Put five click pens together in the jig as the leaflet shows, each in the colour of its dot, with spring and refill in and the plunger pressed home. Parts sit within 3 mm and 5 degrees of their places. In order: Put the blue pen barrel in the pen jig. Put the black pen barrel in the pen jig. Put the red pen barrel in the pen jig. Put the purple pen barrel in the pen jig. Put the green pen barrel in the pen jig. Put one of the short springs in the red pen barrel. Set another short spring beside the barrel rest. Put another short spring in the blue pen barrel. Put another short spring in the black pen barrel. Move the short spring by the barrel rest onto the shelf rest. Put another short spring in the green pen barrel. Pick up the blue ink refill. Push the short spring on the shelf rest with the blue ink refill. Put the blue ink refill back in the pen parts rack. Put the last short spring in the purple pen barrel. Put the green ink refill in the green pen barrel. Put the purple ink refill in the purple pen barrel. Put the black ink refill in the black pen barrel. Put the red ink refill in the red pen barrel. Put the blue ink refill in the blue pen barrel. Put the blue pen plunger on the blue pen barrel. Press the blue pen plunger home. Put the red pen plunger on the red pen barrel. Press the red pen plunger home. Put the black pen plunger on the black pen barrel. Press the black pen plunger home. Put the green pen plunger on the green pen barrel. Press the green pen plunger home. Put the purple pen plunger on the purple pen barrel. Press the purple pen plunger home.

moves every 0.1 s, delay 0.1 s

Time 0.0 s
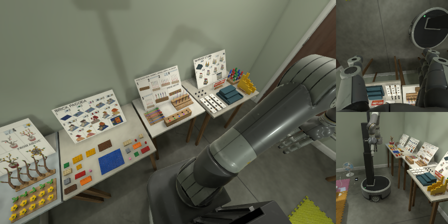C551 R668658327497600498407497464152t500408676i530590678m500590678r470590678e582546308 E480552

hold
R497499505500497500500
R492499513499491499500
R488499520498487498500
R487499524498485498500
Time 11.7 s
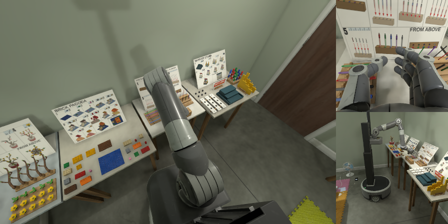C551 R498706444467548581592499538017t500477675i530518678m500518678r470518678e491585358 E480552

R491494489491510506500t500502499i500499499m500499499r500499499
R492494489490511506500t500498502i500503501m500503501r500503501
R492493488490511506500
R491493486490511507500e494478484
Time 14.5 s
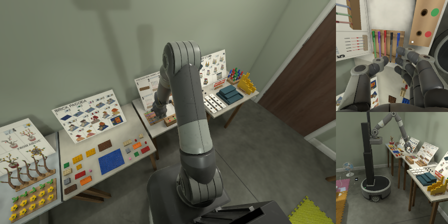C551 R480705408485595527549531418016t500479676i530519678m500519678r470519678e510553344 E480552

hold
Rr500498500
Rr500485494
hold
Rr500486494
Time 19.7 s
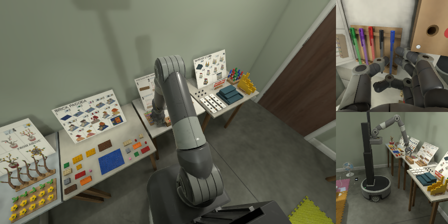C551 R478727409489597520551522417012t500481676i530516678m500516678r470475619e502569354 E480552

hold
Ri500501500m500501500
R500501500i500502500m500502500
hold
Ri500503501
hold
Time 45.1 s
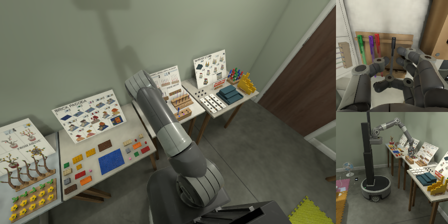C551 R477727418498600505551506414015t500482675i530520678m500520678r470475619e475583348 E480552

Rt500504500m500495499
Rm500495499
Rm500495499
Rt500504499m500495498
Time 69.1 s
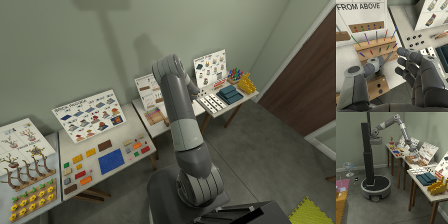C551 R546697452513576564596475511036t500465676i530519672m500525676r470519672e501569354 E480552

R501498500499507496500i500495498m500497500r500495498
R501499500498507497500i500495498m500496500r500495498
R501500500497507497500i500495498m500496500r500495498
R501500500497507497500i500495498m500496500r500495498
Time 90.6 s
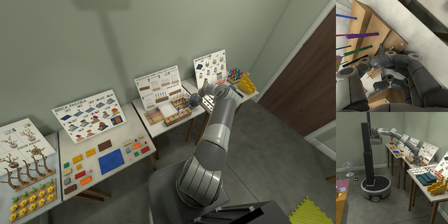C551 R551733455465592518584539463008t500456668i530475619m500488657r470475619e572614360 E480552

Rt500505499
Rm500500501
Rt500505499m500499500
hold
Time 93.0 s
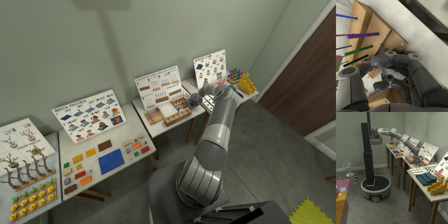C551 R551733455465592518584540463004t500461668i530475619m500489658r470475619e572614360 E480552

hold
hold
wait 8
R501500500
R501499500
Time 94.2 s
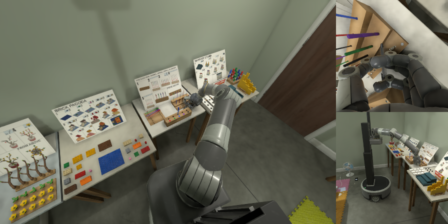C551 R551733455465592518584540463004t500461668i530475619m500489658r470475619e572614360 E480552

R501497500
R501496499
R500496500
R500496500e503499499
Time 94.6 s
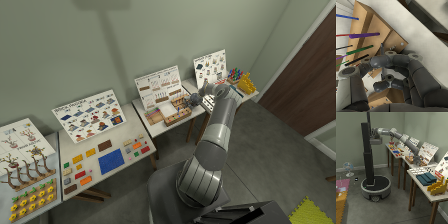C551 R551732455465592518584539463004t500461668i530475619m500489658r470475619e572613360 E480552

R500496501
R500497500m500499499
R499499500m500498499
Rm500497498
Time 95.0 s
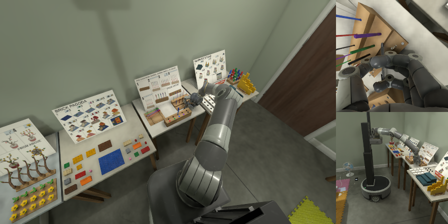C551 R551731455465592517584539463004t500461668i530475619m500489658r470475619e573613360 E480552

hold
hold
R501486500500501500500
R501471500
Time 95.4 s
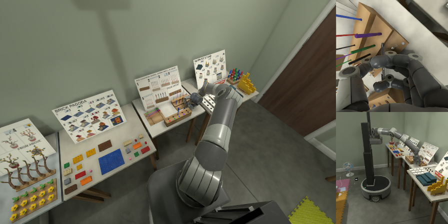C551 R551731455465592517584539463004t500462668i530475619m500489659r470475619e573613360 E480552

R501461500500498500500
R499460500499494500500
R495461500499489499500
R492465499499485499500
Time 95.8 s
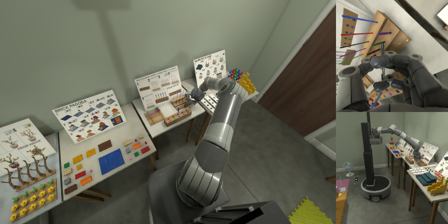C551 R551716455465592517585539465004t500462668i530475619m500489659r470475619e573602358 E480552

R492473499498484499500
R492481499498484499500
R492487498499484499500e490506506
R492489497499484498500e490507506
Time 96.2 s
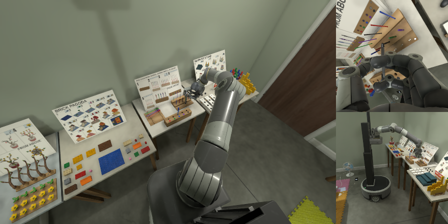C551 R548704455464593507592537485004t500462668i530475619m500489659r470475619e568598360 E480552

R491488497499484498500
R489488497499484499500
R487490496499484499500
R486490495499484498500
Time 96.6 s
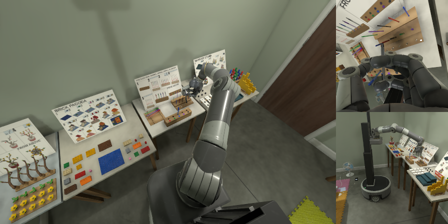C551 R544698453466594498594535508004t500462668i530475619m500489659r470475619e564599362 E480552

R484490494500484498500
R483491493500485498500
R481493492500485499500
R480494492500484499500
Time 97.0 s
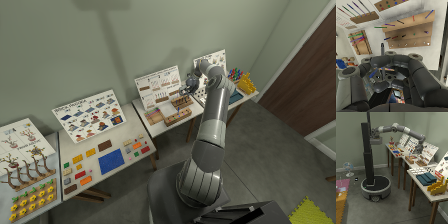C551 R537694451470595490590532530004t500462668i530475619m500489659r470475619e558597364 E480552

R477493492500484498500
R477492492500485498500
R477494492500484498500
R478497492500484498500
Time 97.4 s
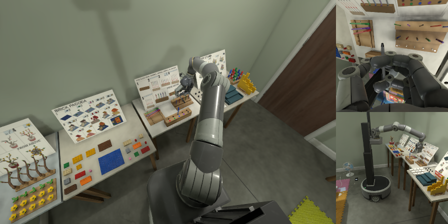C551 R528691447475595484581530550004t500462668i530475619m500489659r470475619e552594365 E480552

R478498492500485499500
R480498492500485499500
R481500491501484499500e491496501
R481503490501484499500
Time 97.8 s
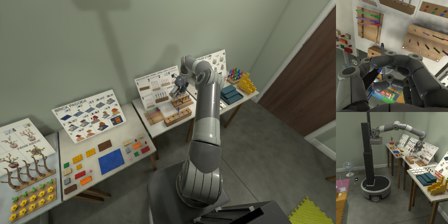C551 R518689444481596479567528569004t500462668i530475619m500489659r470475619e545592366 E480552

R481503490501485498500
R480502490501485498500
R480501489501484499500
R481502489501484499500
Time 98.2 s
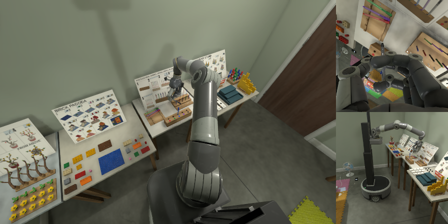C551 R510691439489597478550525583004t500462668i530475619m500489659r470475619e541589366 E480552

R482504489501485499500
R481504489501485499500
R482504489501484500500
R482504489501484500500
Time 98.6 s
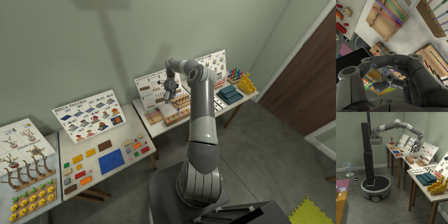C551 R502692434496597477529523593004t500462668i530475619m500489659r470475619e536586366 E480552

R482505490502485499500
R482505491502485499500e493497499
R483505490501485500500
R484506490501485500500
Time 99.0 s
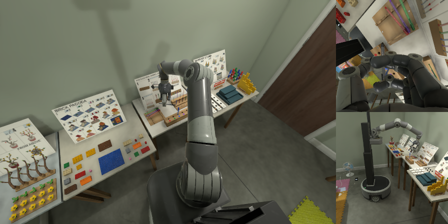C551 R494694430502598480506520598004t500462668i530475619m500489659r470475619e532584365 E480552

R483505490502484500500
R482506489502484500500
R480509488502485500500
R477514487501485501500
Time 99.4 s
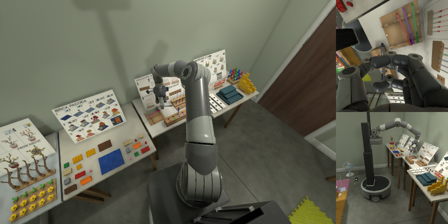C551 R486697425506598483482518597004t500462668i530475619m500489659r470475619e528583365 E480552

R474519485501484501500
R473525483502485500500
R474530484502486500500e487513504
R478532486501488501500
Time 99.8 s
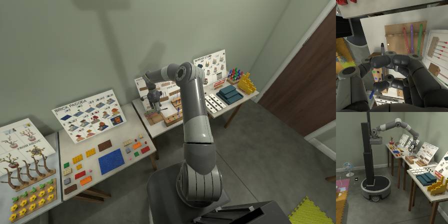C551 R475705419509599487460516590004t500462668i530475619m500489659r470475619e522584365 E480552

R488533492501492501500
R496532497
R500528499
R500522499
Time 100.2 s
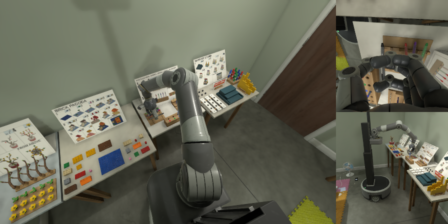C551 R469720415511599489449515585004t500462668i530475619m500489659r470475619e518593368 E480552

R501512500
hold
hold
hold
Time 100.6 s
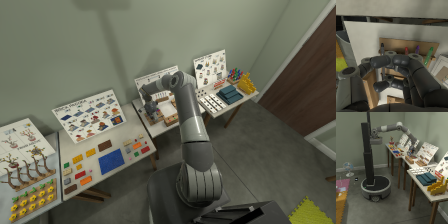C551 R469726415510599489449514585004t500462668i530475619m500489659r470475619e517597368 E480552

hold
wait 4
R499503499
R498506499
R498508500
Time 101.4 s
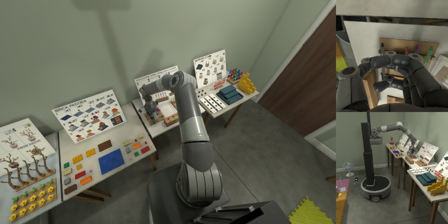C551 R469726415510599490449514585004t500462668i530475619m500489659r470475619e517597369 E480552

R499508500
R499507499
R499504499
R500502499
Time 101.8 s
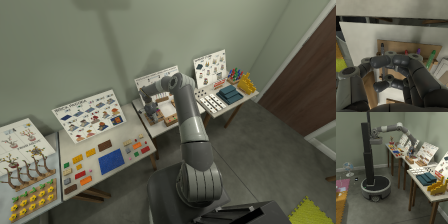C551 R468730414510599489449514585004t500462668i530475619m500489659r470475619e516599369 E480552

hold
Rm500498499
R499500500m500497498
Rt500492502m500496497
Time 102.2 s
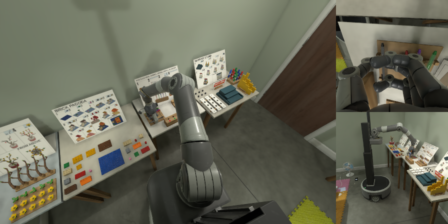C551 R468730414510599489449514585004t500462668i530475619m500489659r470475619e516599369 E480552

Rt500491502
Rt500491502
Rt500491502m500499499
Rt500492501m500501501
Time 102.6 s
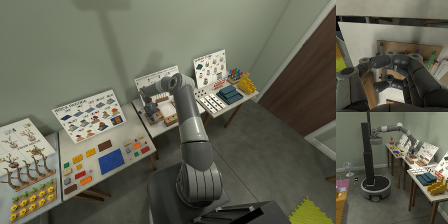C551 R468730414510599489449514585007t500455669i530475619m500486656r470475619e516600369 E480552

Rt500495500
Rt500499499m500502501
hold
Rt500502500m500501501
Rt500502500
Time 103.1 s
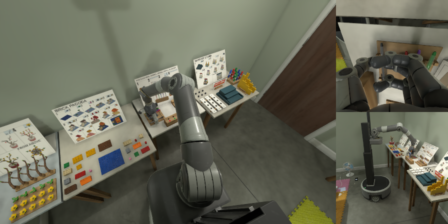C551 R468730414510599489449514585015t500449670i530475619m500488657r470475619e516600369 E480552

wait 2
R501491500500501500500
R502482501500504500500e507489498
R503482501500510500500
R505490501499516500500
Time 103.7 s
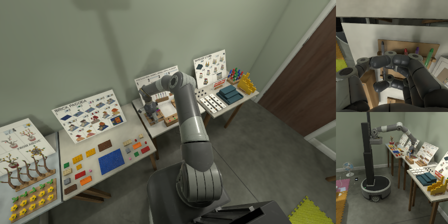C551 R468726415510599490451514586014t500450670i530475619m500488658r470475619e517597368 E480552

R504494503499518500500
R504495503500518500500
R504495502500518500500
R505495501500518500500
